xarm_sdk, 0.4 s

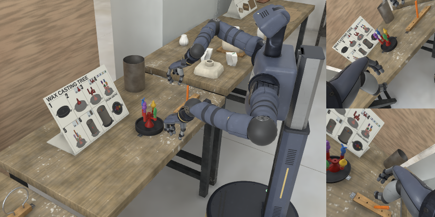R 501 -108 996, 2 0 -100, 96 -29 2, 30, tips 15 24 124, 24 69 126, 6 69 125, -10 40 66, -21 39 60. L 405 301 963, 1 0 -100, -82 57 -1, 30, tips 15 -24 124, 24 -69 126, 6 -70 125, -10 -41 66, -21 -39 60. Base. Camera 160 1525 1887, 20 -82 -54, -97 -24 0
right.set_servo_cartesian([501.2, -108.1, 995.7, 178.9, -0.2, 72.9])
right.set_gripper_position(263)
right.move_thumb(15.0, 24.3, 124.4)
right.move_index(23.7, 68.9, 125.7)
right.move_middle(6.2, 69.3, 125.4)
right.move_ring(-10.0, 40.2, 65.9)
right.move_little(-21.3, 39.2, 59.7)
left.set_servo_cartesian([405.4, 301.3, 962.5, -179.7, 0.1, -124.7])
left.set_gripper_position(267)
left.move_thumb(14.9, -24.1, 124.2)
left.move_index(23.5, -69.1, 125.7)
left.move_middle(6.2, -69.5, 125.5)
left.move_ring(-10.0, -40.6, 66.5)
left.move_little(-21.0, -38.8, 59.7)
base.move(0.0, 0.0, 0.0)

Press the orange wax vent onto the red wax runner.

right.set_servo_cartesian([464.9, -168.3, 985.3, 180.1, 0.0, 71.7])
right.set_gripper_position(255)
right.move_thumb(15.0, 24.9, 124.5)
right.move_index(23.7, 69.2, 125.7)
right.move_middle(6.2, 69.2, 125.4)
right.move_ring(-9.9, 40.2, 65.8)
right.move_little(-21.1, 39.2, 59.8)
left.set_servo_cartesian([405.4, 301.4, 962.6, -179.7, 0.1, -124.7])
left.set_gripper_position(269)
left.move_thumb(15.1, -24.0, 124.3)
left.move_little(-20.8, -38.7, 59.7)
